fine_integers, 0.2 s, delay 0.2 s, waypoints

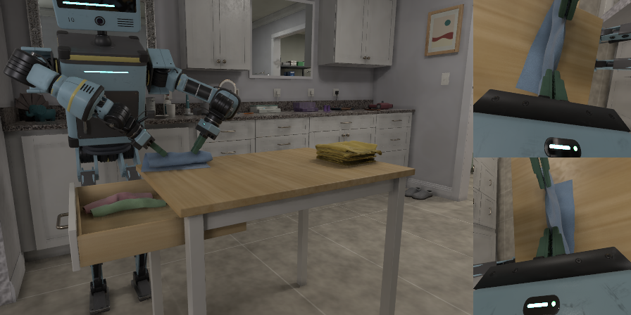R 463 141 821, -8 73 -68, 99 -1 -13, 4. L 468 266 821, -13 -53 -84, -99 2 14, 3. Base. Camera 1630 -150 1017, -87 45 -18, 46 89 -1
46287,14123,82104,-17615,-16388,-6292,420,46754,26560,82067,18748,-18312,3986,293,0,0,0

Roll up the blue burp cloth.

48522,14013,81723,-17628,-15613,-5257,611,48945,26630,81689,18673,-17933,3395,0,6,-37,-2
